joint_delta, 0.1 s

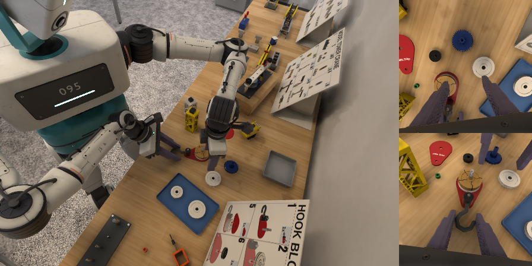R joints 82 -7 -105 113 41 -67 76, 297 207 19, 33 51 -80, 84 -54 0, 42. L joints 77 61 -73 116 87 -98 111, 407 274 78, 1 0 -100, 84 -54 0, 70. Torso joints 262. Base. Camera 617 3 725, -40 39 -83, 61 79 8

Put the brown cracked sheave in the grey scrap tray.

R500500500500500499501492 L506539489548514509513500 B500500500
